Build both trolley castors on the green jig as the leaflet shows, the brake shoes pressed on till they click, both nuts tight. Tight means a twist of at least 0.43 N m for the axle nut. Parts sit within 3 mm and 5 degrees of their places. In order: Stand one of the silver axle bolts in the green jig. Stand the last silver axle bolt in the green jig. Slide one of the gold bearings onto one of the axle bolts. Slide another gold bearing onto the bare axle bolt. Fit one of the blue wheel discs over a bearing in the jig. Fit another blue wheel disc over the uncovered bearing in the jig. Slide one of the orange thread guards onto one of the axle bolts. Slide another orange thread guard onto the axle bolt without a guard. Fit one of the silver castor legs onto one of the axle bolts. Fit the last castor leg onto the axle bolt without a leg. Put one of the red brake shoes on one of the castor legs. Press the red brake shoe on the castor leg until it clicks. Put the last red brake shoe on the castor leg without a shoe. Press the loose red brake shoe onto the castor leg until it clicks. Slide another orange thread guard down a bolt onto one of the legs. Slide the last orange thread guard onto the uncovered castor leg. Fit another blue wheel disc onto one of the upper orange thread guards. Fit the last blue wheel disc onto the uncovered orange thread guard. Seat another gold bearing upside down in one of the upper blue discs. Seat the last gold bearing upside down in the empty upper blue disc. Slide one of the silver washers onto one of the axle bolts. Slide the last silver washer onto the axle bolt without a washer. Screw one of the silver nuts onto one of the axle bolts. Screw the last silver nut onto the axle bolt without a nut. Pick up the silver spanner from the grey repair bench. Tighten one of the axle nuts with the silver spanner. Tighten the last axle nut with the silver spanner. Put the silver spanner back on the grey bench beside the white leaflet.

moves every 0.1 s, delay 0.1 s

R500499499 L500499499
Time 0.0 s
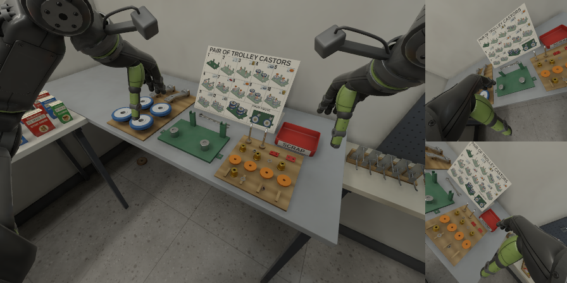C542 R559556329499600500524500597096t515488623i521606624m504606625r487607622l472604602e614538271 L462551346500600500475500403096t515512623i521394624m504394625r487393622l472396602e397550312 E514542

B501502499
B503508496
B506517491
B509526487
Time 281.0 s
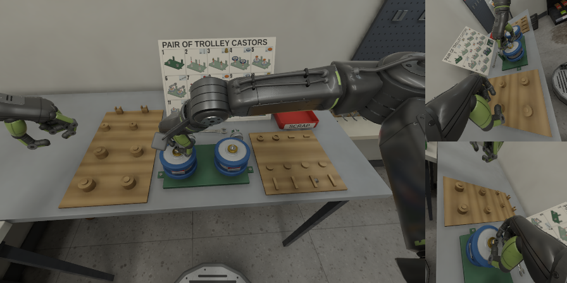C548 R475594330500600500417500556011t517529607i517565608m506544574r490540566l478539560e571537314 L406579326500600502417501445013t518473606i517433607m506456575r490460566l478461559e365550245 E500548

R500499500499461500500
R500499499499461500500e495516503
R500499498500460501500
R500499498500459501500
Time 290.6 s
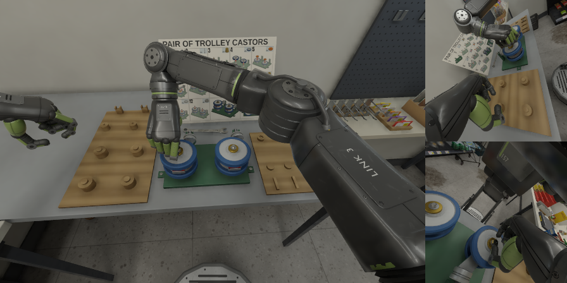C548 R475594329498600498512499401010t517529606i517565608m507543574r490540566l479539560e532547314 L407578325500600502417501445013t518473606i517433607m506456575r490460566l478461559e365550245 E500548

R503498500502464499500e468471483
R503498500501471499500t501505500i501495500e476479485
R503499498501483500500
R502499499501494500500t500504500i500495500
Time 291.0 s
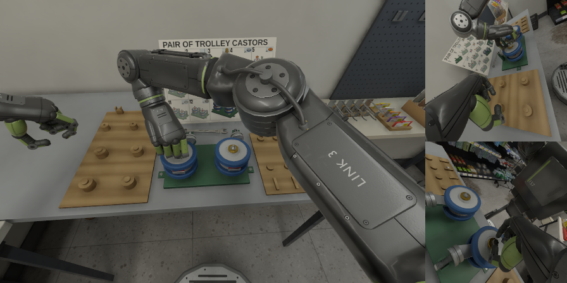C548 R475594329499600499557500418006t518531606i518562608m507543574r490540566l479539560e520538309 L407579326500600502417501445013t518473606i517433607m506456575r490460566l478461559e365550245 E500548

Rt500498500i501495500
Rt500496500i501495500
Rt500498500i500499499
Rt500502499i500498498m500500499r500500499l500500499
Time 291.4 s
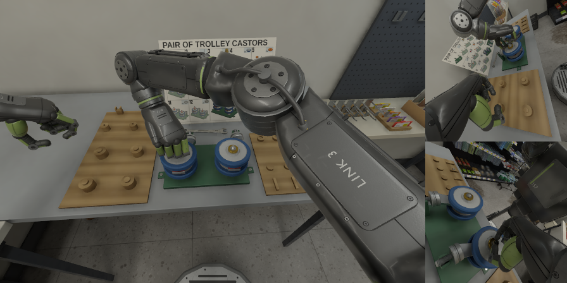C548 R475594329499600500559500419005t518530606i519557608m507543574r490540566l479539560e519537308 L407579326500600502417501445013t518473606i517433607m506456575r490460566l478461559e365550245 E500548

Rt500506498i500497497m500500497r500500497l501500497
Ri501495497
Rm500500497r500500497l501501497
Rt500505498i501493497m500500497r500500497
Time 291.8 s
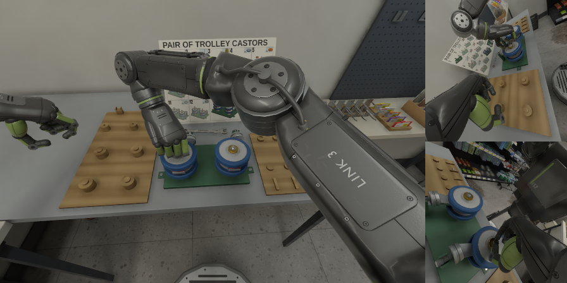C548 R475595329499600500559500419002t518533606i518557607m507543571r490540563l479539557e519537308 L407579326500600502417501445013t518473606i517433607m506456575r490460566l478461559e365550245 E500548

Rm500500497r500500497l500500498
Rm500500497r500500497l500500498
R501499499500502500500
R500499499500512500500m500500497r500501497l500501498
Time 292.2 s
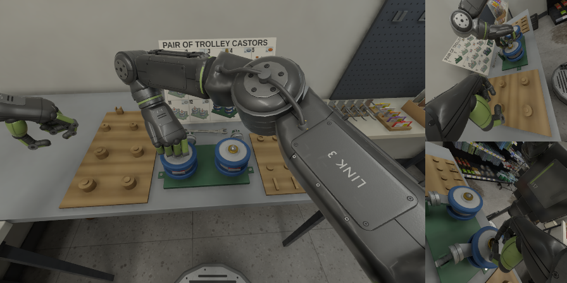C548 R475594329499600500558500419002t518534606i518557608m507543567r490540560l479540554e519537308 L407579326500600502417501445013t518473606i517433607m506456575r490460566l478461559e365550245 E500548

R500500499500525500500e513514507
R501500499500540500500m500500497l500501498e529524515
R502501500500552501500m500501498r500501498
R502501500500558501500
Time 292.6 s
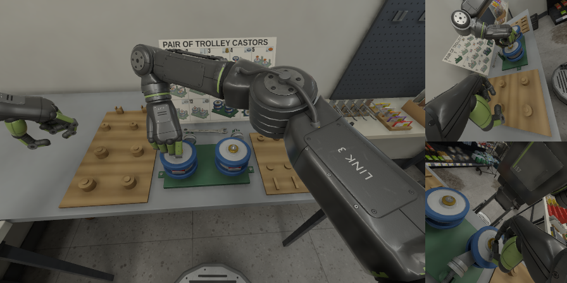C548 R475594329500600500517500401002t518534606i518557608m507544564r490541557l478541552e526541312 L407578326500600502417501445013t518473606i517433607m506456575r490460566l478461559e366550245 E500548

R501501500500559500500
R501501500500559500500m500501499r499501499l500501499
R501500500500558501500
R502500500500557501500
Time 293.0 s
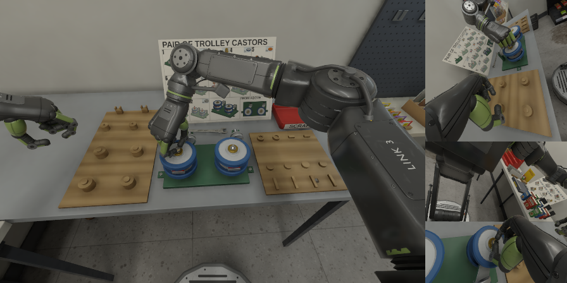C548 R475594330501600500436501423002t518534606i518557608m507545563r490542556l478542551e550544317 L407578326500600502417501445013t518473606i517433607m506456575r490460566l478461559e365550245 E500548

R502500501500556501500e546478492
R502499500500550502500
R502499500500543502500e518461488
R502499500500539501500
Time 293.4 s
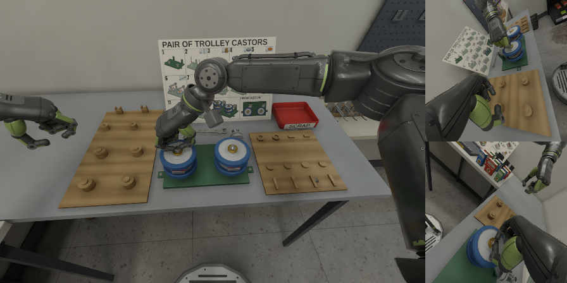C548 R475594330500600499400500490003t518534606i518558608m507545562r490543555l478542550e569535315 L406578326500600502417501445013t518473606i517433607m506456575r490460566l478461559e365550245 E500548

R502499500501534500500
R502499499501529500500
R502499499500527501500e473452479
R502499500500526501500e472460480
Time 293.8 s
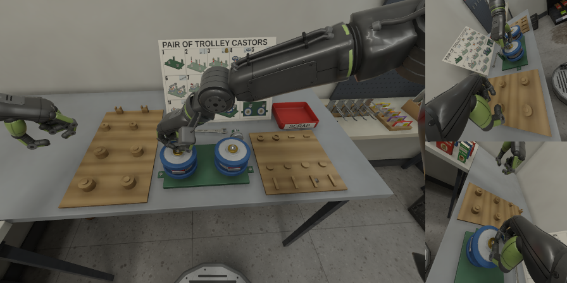C548 R475594330500600500407500537003t518534606i518558608m507545562r490543555l478542550e567515308 L406579326500600502417501445013t518473606i517433607m506456575r490460566l478461559e365550245 E500548

R502500499500528500500e481481489
R502500499500533500500e492504503
R502499499500537501500e490510507
R501499500501541501500
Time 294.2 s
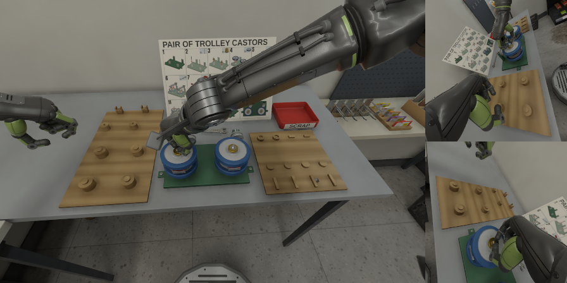C548 R476594330500600499432500574003t518534606i518558608m507545562r490543555l478542550e559506304 L407578326500600502417501445013t518473606i517433607m506456575r490460566l478461559e365550245 E500548

R500500499501547500500
R500500498500553500500e462515508
R501500497500557501500e468540520
R502501497500558501500e469557524
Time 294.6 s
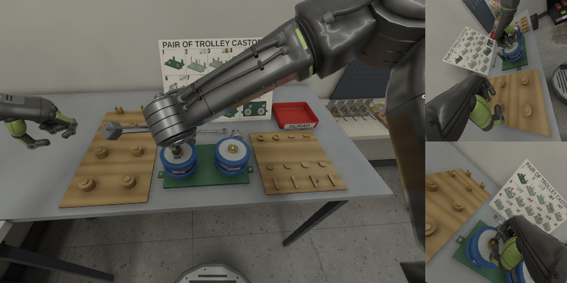C548 R476594330499600500498500600003t518534606i518557608m507545562r490543555l478542550e548509306 L407579326500600502417501445013t518473606i517433607m506456575r490460566l478461559e365550245 E500548

R503501497499559500500e466563519
R503502496498559500500
R502502496498559500500t500504498i502492495
R501501496499556500500e465515492
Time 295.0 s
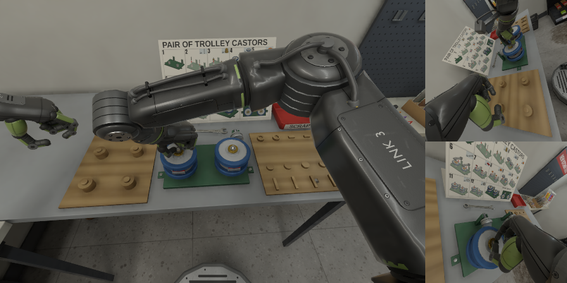C548 R476594330499600500575501566003t518534606i518558608m507545562r490543555l478542550e534531312 L407579326500600502417501445013t518473606i517433607m506456575r490460566l478461559e365550245 E500548

R501501497499545500500e472505491
R501501498499532500500t500503499i501495497
R501501498499517501500t500501500i500498499
Rt500499500i499501500
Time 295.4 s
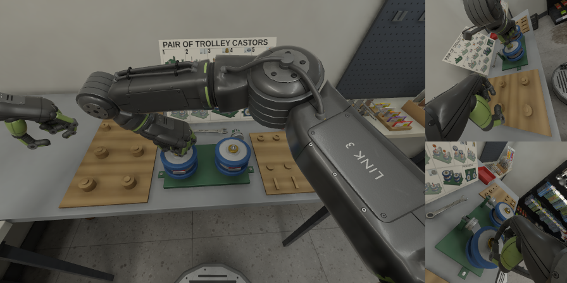C548 R476594329500600501599500512003t518534606i519558608m507545562r490543555l478542550e524534309 L407579326500600502417501445013t518473606i517433607m506456575r490460566l478461559e366550245 E500548

Rt500496500i499504500
R501501498499500500500t500494500i499507500m500500501r500500501
Rt499494501i499507500m500499505r500499502l500499501
Rt500499501i500504500m500499506r500498506l501498505
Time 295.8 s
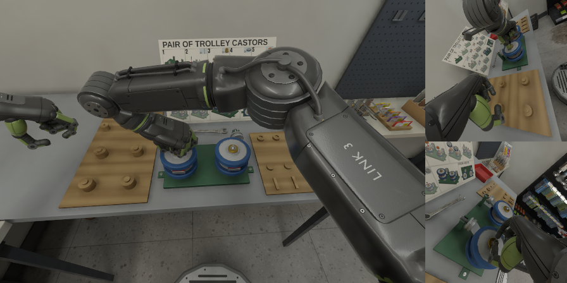C548 R476595329500600500599500511010t518529606i518563608m507545563r490542556l478542551e523534309 L407579326500600502417501445013t518473606i517433607m506456575r490460566l478461559e365550245 E500548

Rt500501500i500501500m499500506r500499504l501497505
R501499499500497501500m499500506r500499507l501499505
R501499499500487500500m500499505l500500504
R502499499500474500500m500499504r500500504e508496503
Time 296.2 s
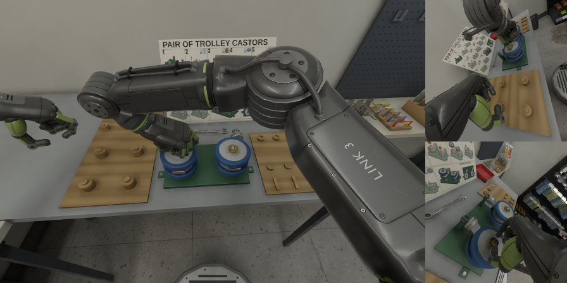C548 R476595329499600500599501515011t517529606i518565608m506544571r490540563l478539557e523534309 L407579326500600502417501445013t518473606i517433607m506456575r490460566l478461559e365550245 E500548

R502499500500459500500
R502499500500447500500l501500501e529499510
R501498500500442500500
R501498501500442500500e542506511
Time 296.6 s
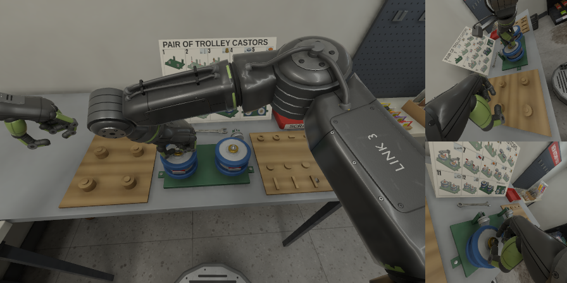C548 R476595329499600499569501572010t517529606i518565608m506543574r490541566l479539559e532532312 L407578326501600502417501445013t518473606i517433607m506456575r490460566l478461559e365550245 E500548

R501498501500442500500e547511510
R500499500500443500500e550516508
R500499500500443500500
R500499500500443500500
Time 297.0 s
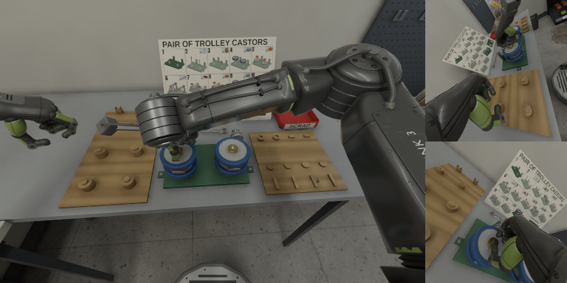C548 R476594330500600499489501599010t517529606i518565608m506543574r490541566l479539559e552535316 L407578326500600502417501445013t518473606i517433607m506456575r490460566l478461559e365550245 E500548

R500499500500447500500
R501499500500451500500e533509496
R500499500499455501500
R500499501499458501500
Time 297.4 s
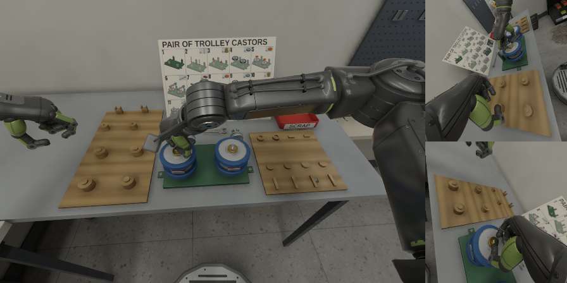C548 R475594330500600500423500563010t517529606i518565608m506543574r490541566l479539559e570540315 L406578326500600502417501445013t518473606i517433607m506456575r490460566l478461559e365550245 E500548

R500499500499459501500
R500499499499459500500
R500500499499459500500e490516504 Le500500501
R500500498499458500500
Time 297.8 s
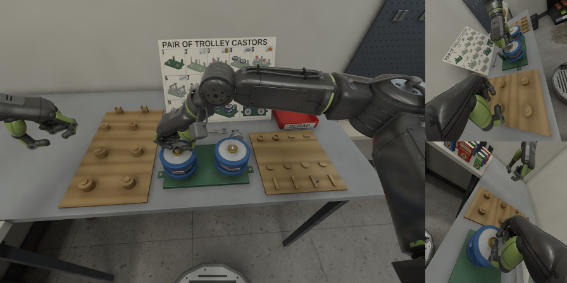C548 R475594330500600499400500508010t517529606i518565608m506543574r490541566l479539559e573546315 L406579326500600502417501445013t518473606i517433607m506456575r490460566l478461559e365550245 E500548

R500499498500454501500
R500500498500449501500
R500500498500445500500e450506504
R500500497501442500500e443496501
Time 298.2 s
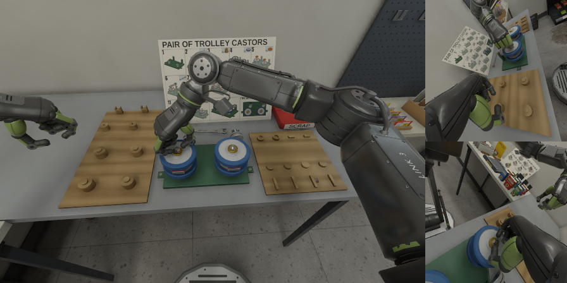C548 R475594330499600499419499441010t517529606i518565608m506543574r490541566l479539559e562554317 L406579325500600502417501445013t518473606i517433607m506456575r490460566l478461559e365550245 E500548

R501499497501441500500e439480497 Le500500500
R501499498501442499500e438477490
R502497499501447499500
R503498498501454499500e452490487
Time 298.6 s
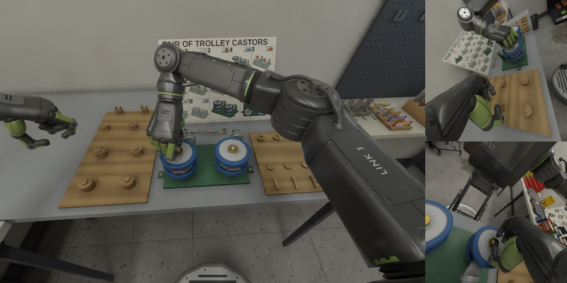C548 R474594329499600499492499400010t517529606i518565608m506543574r490541566l479539559e539548316 L407578325500600502417501445013t518473606i517433607m506456575r490460566l478461559e365550245 E500548

R503498499501459499500e461478484
R503498500502464499500e466469483
R502498499502469500500t500503500i500496499e474474485
R502499499501480500500t500505500i500495500
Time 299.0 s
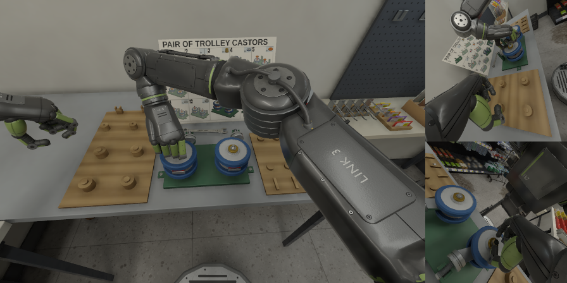C548 R475594329499600500548500412010t517529606i518565608m506543574r490541566l479539559e522540310 L407579325500600502417501445013t518473606i517433607m506456575r490460566l478461559e365550245 E500548

Ri500495500
R502500499500498500500i501495500
R502499499t500497500i501495500
Rt500496500i501495500
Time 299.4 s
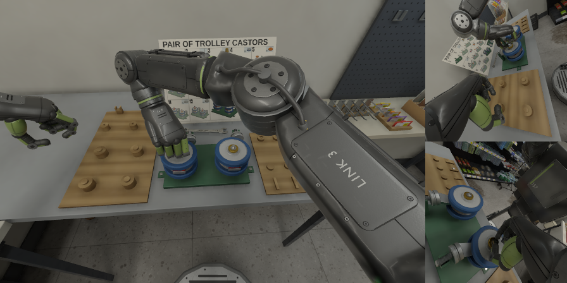C548 R475594329499600499559500419003t517533606i518559608m506543574r490541566l479539559e519537308 L407578326500600502417501445013t518473606i517433607m506456575r490460566l478461559e365550245 E500548

Rt500500499i500499499
Rt500504498i500498497m500500498r500500498l500500499
Rt501507498i501496497m500500497r500500497l500500497
Rm500500497
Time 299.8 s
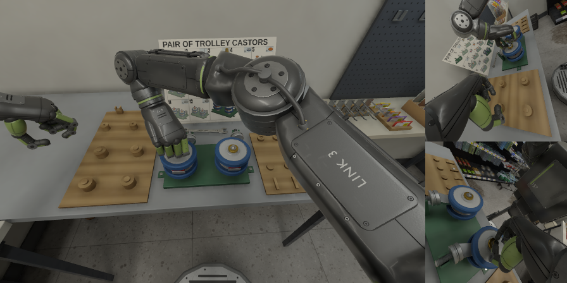C548 R475594329499600500559500419002t517533605i519557607m506543573r490541565l479539558e519536308 L407578326500600502417501445013t518473606i517433607m506456575r490460566l478461559e365550245 E500548

Ri501494497m500500497r500500497l501501497
Rt500505498i500493497m500500497r500500497
Ri501493497m500500497l501501498
R501500498500501500500m500500497r500501497l500500498
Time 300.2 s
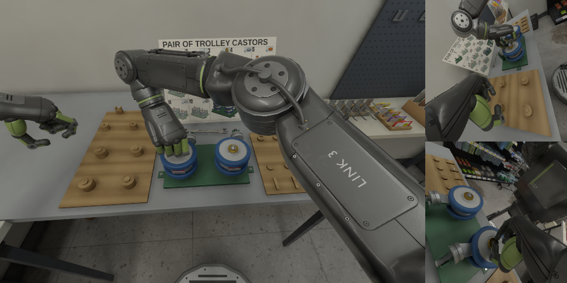C548 R475594329499600500559500419002t518534606i518558608m506543569r490541561l479540555e519536308 L407578326500600502417501445013t518473606i517433607m506456575r490460566l478461559e365550245 E500548

R501500499500510500500
R500500499500522500500m500500497r500501497l500500498e509513507
R501501499500537500500e525521514
R501501500500550500500m500501497r500501498l500501498
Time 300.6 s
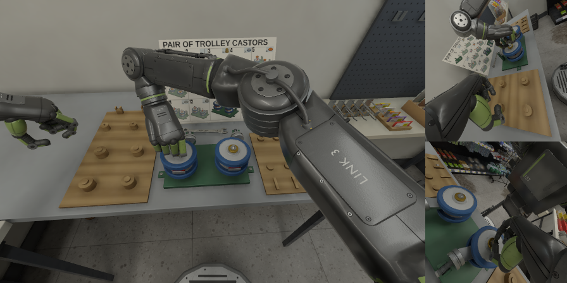C548 R475594329499600500539500408002t518534606i519558608m506543565r490542558l479540552e522539310 L407579326500600502417501445013t518473606i517433607m506456575r490460566l478461559e366550245 E500548

R501501500500557501500
R501501499500559501500e560513515
R501501500499559501500
R501501501499559501500
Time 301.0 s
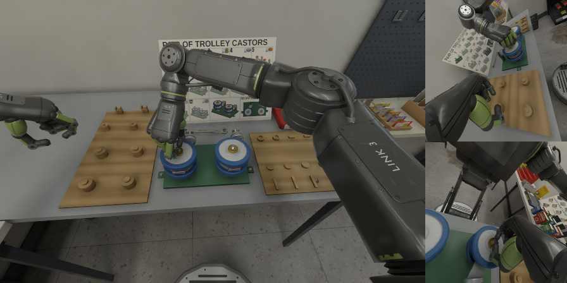C548 R475594329500600500458500409002t518534606i519558608m506544563r490542556l478541551e543544316 L407579326500600502417501445013t518473606i517433607m506456575r490460566l478461559e365550245 E500548

R502501500500558500500e554489498
R502500500500557501500
R502500500500551501500e535468490
R502500500500544501500
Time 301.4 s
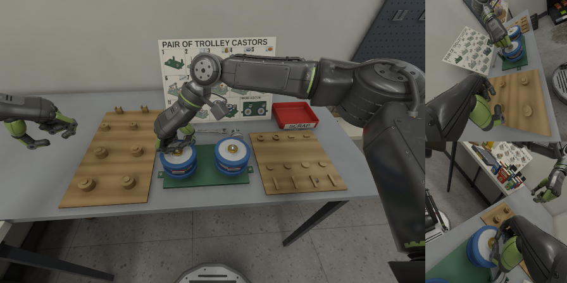C548 R475594330500600499404500471002t518534606i519558608m506544563r490542556l478541551e565540316 L406578326500600502417501445013t518473606i517433607m506456575r490460566l478461559e365550245 E500548

R502500500501540501500
R502500499501535501500e495451484
R502500499500530501500
R502500500500528501500
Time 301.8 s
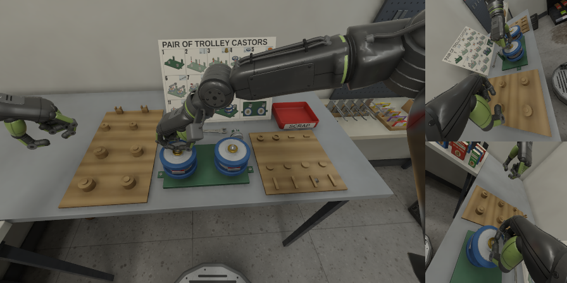C548 R475594330499600500403500526002t518534606i519558608m506544563r490542556l478541551e569521310 L406578326500600502417501445013t518473606i517433607m506456575r490460566l478461559e365550245 E500548

R502500500500527500500
R502500499500528500500e480478489
R502500499500533500500e492503503
R502500499500538501500e491512509
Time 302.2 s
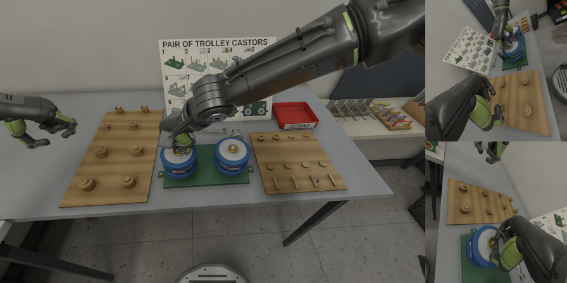C548 R476594330500600499422500563002t518534606i519558608m506544563r490542556l478541551e561506304 L407578326501600502417501445013t518473606i517433607m506456575r490460566l478461559e365550245 E500548

R502500500501542501500
R501500499501549500500
R500501498500556500500e457512505
R500501497500559500500e462537517
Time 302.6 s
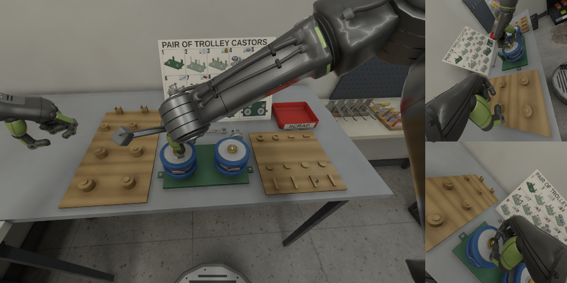C548 R475594330499600500478500597002t518534606i519558609m506544563r490542556l478541551e552508305 L406579326500600502417501445013t518473606i517433607m506456575r490460566l478461559e365550245 E500548

R502501496499559500500e466556522
R503501497499559500500e466566519
R503502496499560500500e464557509
R502502496498560500500i501492495m500501499r500501499e461531497
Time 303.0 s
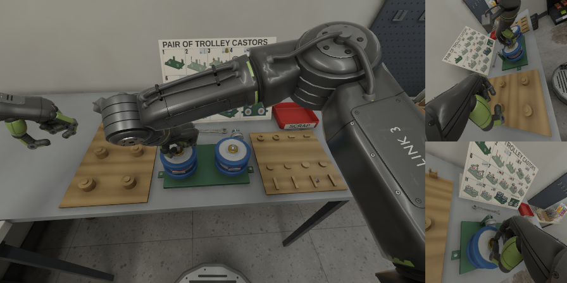C548 R476594330498600501560500580002t517534606i519558609m506544563r490542556l478541551e538528312 L407579326500600502417501445013t518473606i517433607m506456575r490460566l478461559e365550245 E500548

R501502495498555500500e464507490
R501501496498544499500e472498489
R501501497498531500500t500503499i500495497e481496491
R502501498499516500500t500501500i500499500
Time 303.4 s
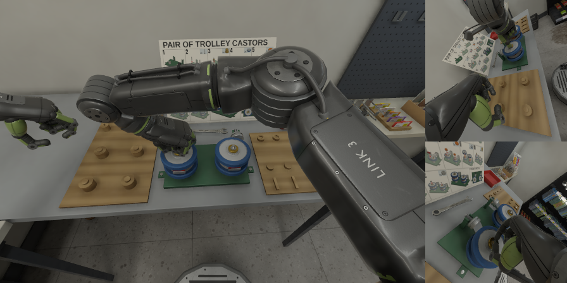C548 R476594330500600501598500519002t518534605i519558608m506545562r490543556l478541551e525534310 L407579326500600502417501445013t518473606i517433607m506456575r490460566l478461559e366550245 E500548

Rt500498500i500501500
Rt500496501i500504500
R501501497498500501500t500493502i500508500m500499502r500499501l500500501
Rt500494501i499506500m500498506r500500503l500499503
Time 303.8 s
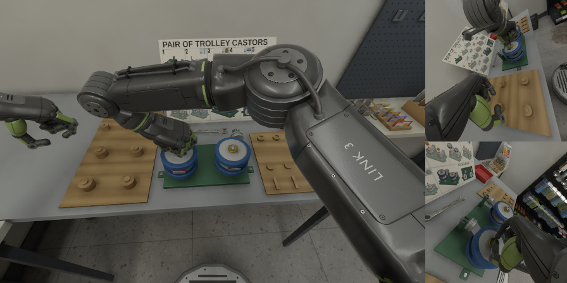C548 R476595329500600501599500511007t517531606i519561608m506545562r490543556l478541551e522533309 L407578326500600502417501445013t518473606i517433607m506456575r490460566l478461559e365550245 E500548

Rt500498500m500498507r500499504l501497504
Rt500501499m500499507r500498507l501498505
R501499498500496500500m500500506
R501499499500486500500t500501500r499501503
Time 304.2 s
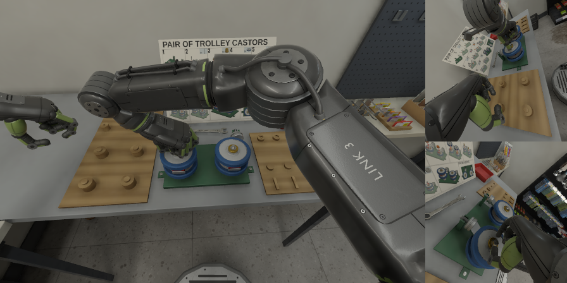C548 R476595329499600500599501511011t517528606i518566608m506543571r490541562l479539556e523533309 L407578326500600502417501445013t518473606i517433607m506456575r490460566l478461559e365550245 E500548

R502499499500472500500r500500502l500500502e511500505
R502499500500457500500i500499499
R502499500500447500500l500500502e529499510
R501498500501443499500m500500501r500500501e536502511
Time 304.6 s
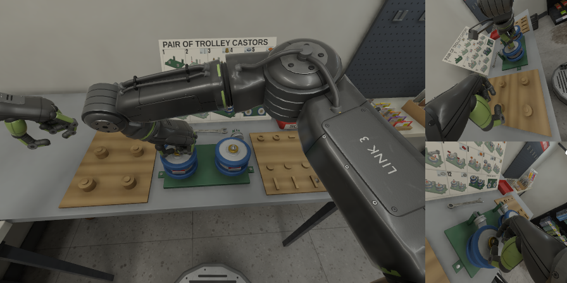C548 R476595329499600499582501558010t517529606i518565608m506543574r490541565l478539558e529532311 L407579326500600502417501445013t518473606i517433607m506456575r490460566l478461559e365550245 E500548

R501498501500442500500e543506511
R500499501500442500500e547509509
R500499501500442500500e551514507
R500499500500442500500
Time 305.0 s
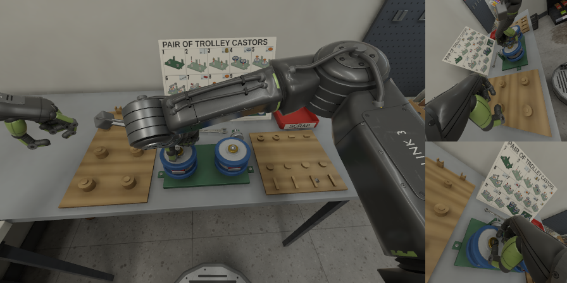C548 R476595330500600499509501600010t517529606i518565608m506543574r490541566l478539559e547534315 L407578326500600502417501445013t518473606i517433607m506456575r490460566l478461559e365550245 E500548

R501498500500444500500
R501498500500448500500
R500499500499452500500
R500500500499455501500e524507496
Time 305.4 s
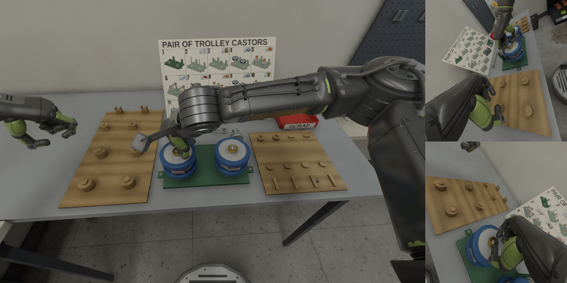C548 R475594330500600500434500575010t517529606i518565608m506543574r490541566l478539559e567539316 L406578326500600502417501445013t518473606i517433607m506456575r490460566l478461559e365550245 E500548

R500499500499458501500
R500498500499460501500
R500499500499460501500
R500499499499459500500
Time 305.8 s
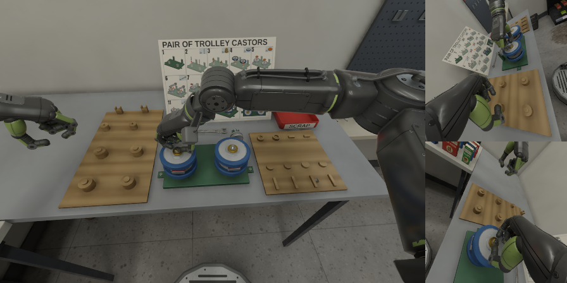C548 R475594330500600500402500522010t517529606i518565608m506543574r490541566l478539559e574543315 L406579326500600502417501445013t518473606i517433607m506456575r490460566l478461559e365550245 E500548

R500500498500458500500e481517505 Le500500501
R500500498500454500500
R500500498500450500500
R500500497500446500500
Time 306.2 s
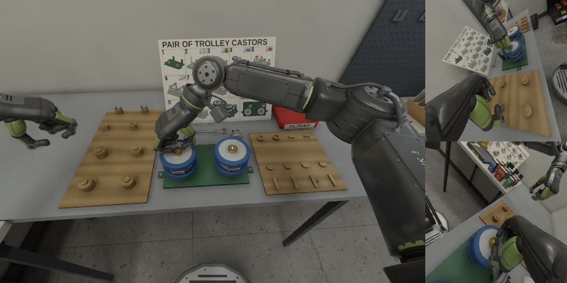C548 R475594330500600499409500458010t517529606i518565608m506543574r490541566l478539559e567551316 L406579325500600502417501445013t518473606i517433607m506456575r490460566l478461559e365550245 E500548

R500500497500443500500e443496501
R501499497500441500500e439479497 Le500500501
R501498498501441500500e436476491
R502498499501447500500
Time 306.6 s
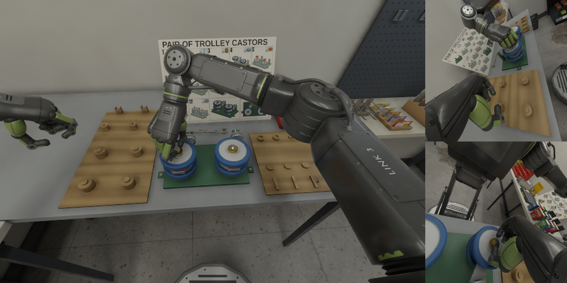C548 R475595329499600499472499404010t517529606i518565608m506543574r490541566l478539559e545550317 L407579325500600502417501445013t518473606i517433607m506456575r490460566l478461559e365550244 E500548

R503498499501455499500e454490486
R503498499501459499500e461480484
R503498500502463499500e467472483
R502498499502469499500t500503500i500497500e474475484
